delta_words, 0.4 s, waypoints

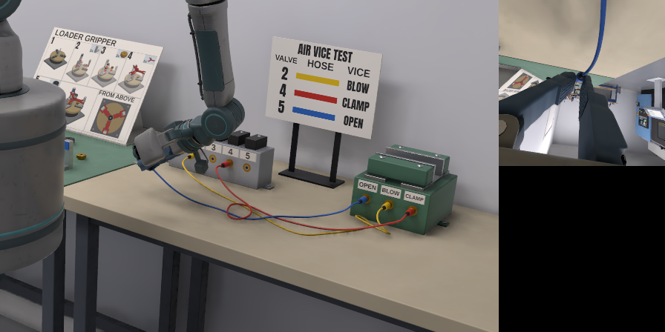R -194 532 1727, -69 59 42, -56 -7 -83, 12. Camera 607, 3 29 96, 100 -9 0

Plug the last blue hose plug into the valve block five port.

R right 63 up 4 away 13 tipaway 1 cw 27 tipright 1 close 4
